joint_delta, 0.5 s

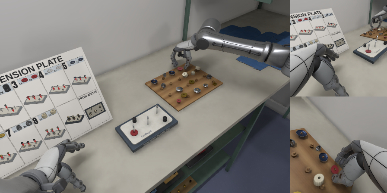R joints 35 70 -32 90 68 -56 13, 697 -511 42, 0 0 -100, 98 17 0, 37, tips 14 24 134, 25 77 136, 7 78 135, -11 44 71. L joints 62 75 -72 117 -106 26 -134, 532 126 78, -6 -45 -89, -91 40 -14, 104, tips 9 10 133, 25 -112 135, 6 -113 135, -11 -113 131. Torso joints 679. Base. Camera 189 160 601, 56 -47 -68, -67 -74 -4

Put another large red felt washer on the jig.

R492491496494490511499501t500501500m500499500r500500500
